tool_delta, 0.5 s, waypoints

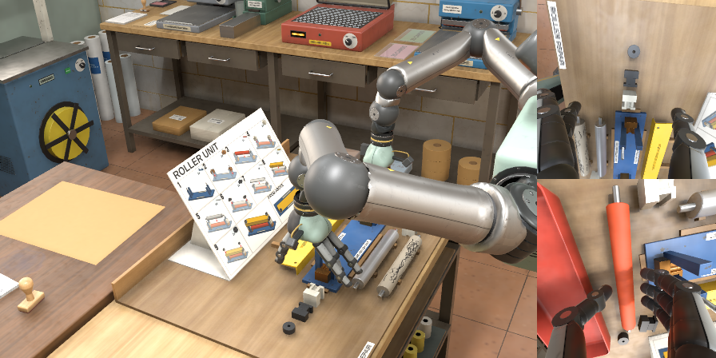R 252 898 1494, -6 100 -8, -59 -10 -80, 40, tips 0 -30 145, 23 28 146, 0 28 146, -23 28 146. L 44 834 1090, 0 100 0, -86 0 51, 126, tips 0 75 145, 23 -100 132, 0 -74 147, -23 -102 129. Base. Camera 1825, -3 49 87, 100 5 0

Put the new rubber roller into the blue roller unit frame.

R500496537500500500499t500500500 L500500500t500500500i500498499m500500500r500500500 B500500500
